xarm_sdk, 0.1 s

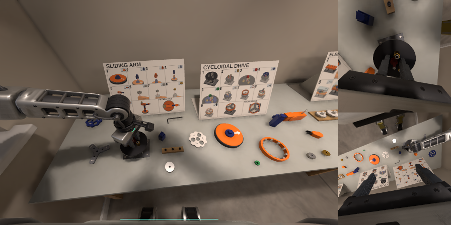R 340 -17 613, 0 0 -100, 0 100 0, 110. L 344 148 83, 0 1 -100, -92 40 0, 28. Base. Head 0 49. Camera 118 0 528, 66 0 -75, 0 -100 0
right.set_servo_cartesian([340.3, -17.0, 612.6, 179.9, 0.0, 180.0])
right.set_gripper_position(850)
left.set_servo_cartesian([344.4, 147.8, 83.2, 179.9, 0.4, -113.4])
left.set_gripper_position(215)
base.move(0.0, 0.0, 0.0)
head.move(0.0, 48.7)

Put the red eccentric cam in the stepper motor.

right.set_servo_cartesian([340.4, -17.0, 612.7, 179.9, 0.0, 180.0])
left.set_servo_cartesian([344.8, 147.6, 83.2, 179.9, 0.3, -113.4])
left.set_gripper_position(261)
base.move(-0.1, 0.0, 0.0)
